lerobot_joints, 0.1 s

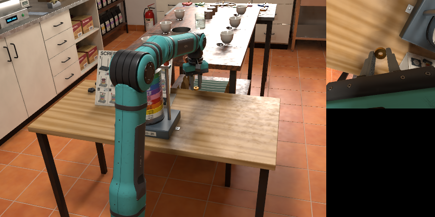R joints -17 9 94 0 76 -41, 721 201 169, 0 0 -100, -85 52 -1, 26. Base. Camera -422 -681 876, 62 61 -49, 67 -74 -6
{"j1.pos": -17.0, "j2.pos": 9.4, "j3.pos": 94.1, "j4.pos": -0.3, "j5.pos": 76.1, "j6.pos": -41.4, "grip.pos": 24, "forward.pos": 0.0, "left.pos": 0.0, "turn_left.pos": 0.0}

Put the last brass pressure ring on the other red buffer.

{"j1.pos": -20.7, "j2.pos": 7.3, "j3.pos": 89.1, "j4.pos": -0.1, "j5.pos": 83.3, "j6.pos": -37.8, "grip.pos": 0, "forward.pos": 0.0, "left.pos": -0.1, "turn_left.pos": 0.0}
